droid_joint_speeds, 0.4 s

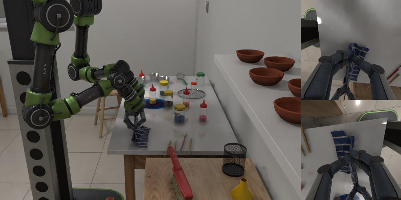R joints -35 -22 130 -18 -72 -144, 339 -66 83, -1 10 -100, -100 -1 1, 0, tips 0 -5 143, 12 6 144, -12 6 145. L joints -39 -23 131 -27 -77 -135, 328 76 85, 1 -4 -100, 99 11 0, 0, tips 0 5 142, 12 -5 144, -12 -6 144. Torso joints 618. Base. Camera 507 -1347 728, -7 93 -37, 100 7 -1

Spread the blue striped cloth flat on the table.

[-0.34, -0.27, -0.08, -0.26, 0.20, 0.40, 1.00, 0.000, 0.000, 0.000, 0.000, 0.000, 0.000, 0.000, 0.000, 0.000, -0.44, -0.19, -0.13, -0.24, 0.04, 0.48, 1.00, 0.000, 0.000, 0.000, 0.000, 0.000, 0.000, 0.000, 0.000, 0.000, 0.000, 0.000, 0.000, 0.000]
